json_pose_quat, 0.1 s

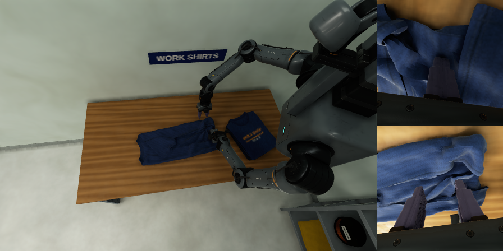R 442 -162 154, -11 17 -98, -81 -58 -1, 46. L 335 -100 17, 25 -35 -90, -53 73 -43, 0. Base. Camera 391 502 1271, 9 -44 -89, -93 -36 8
{"right": {"position": [0.442, -0.162, 0.154], "rotation": [0.050, -0.886, 0.453, 0.090], "gripper": 0.046}, "left": {"position": [0.335, -0.100, 0.017], "rotation": [0.067, -0.302, 0.928, -0.208], "gripper": 0.000}, "base": [0.000, 0.000, 0.000]}

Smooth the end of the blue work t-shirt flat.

{"right": {"position": [0.441, -0.162, 0.151]}, "left": {"position": [0.334, -0.099, 0.016], "rotation": [0.066, -0.302, 0.929, -0.206], "gripper": 0.005}}
